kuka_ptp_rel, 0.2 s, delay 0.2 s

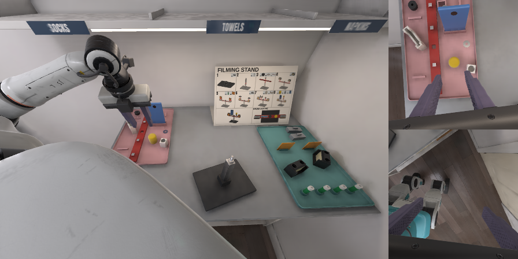R joints 119 65 -90 126 -55 108 65, 281 -264 1108, -17 0 -99, 2 -100 -1, 128. L joints 127 102 -108 137 -96 105 -102, 302 435 1024, 18 18 -97, 70 -72 0, 50. Torso joints 388. Base. Head 38 45. Camera 134 50 1359, 56 44 -71, 62 -79 0

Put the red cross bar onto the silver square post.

L: PTP_REL {A1 -1.90, A2 1.35, A3 -0.51, A4 -5.34, A5 -0.74, A6 -2.34, A7 -7.00}
